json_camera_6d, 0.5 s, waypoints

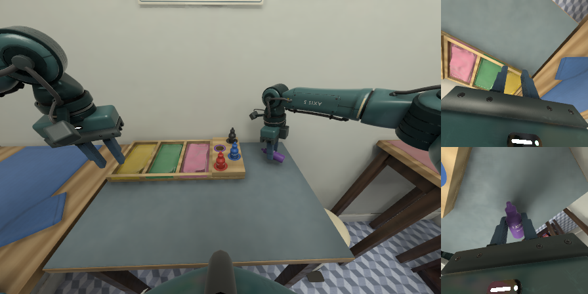R 192 25 545, 13 85 52, 61 -48 63, 29. L -254 30 341, 0 73 68, -95 21 -22, 29. Base. Head 0 37. Camera 393, 0 -80 -60
{"right": {"position": [0.192, 0.025, 0.545], "rotation": [-0.785, -0.227, 0.576, 0.605, -0.482, 0.634], "gripper": 0.029}, "left": {"position": [-0.254, 0.030, 0.341], "rotation": [0.303, 0.649, -0.697, -0.953, 0.206, -0.223], "gripper": 0.029}, "base": [0.000, 0.000, 0.000], "head": [0.000, 0.649]}

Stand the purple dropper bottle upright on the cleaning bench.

{"right": {"position": [0.188, 0.009, 0.535], "rotation": [-0.800, -0.447, 0.400, 0.593, -0.488, 0.640], "gripper": 0.024}, "left": {"position": [-0.254, 0.030, 0.341], "rotation": [0.303, 0.650, -0.697, -0.953, 0.206, -0.223], "gripper": 0.029}, "base": [0.000, 0.000, 0.000], "head": [0.000, 0.650]}
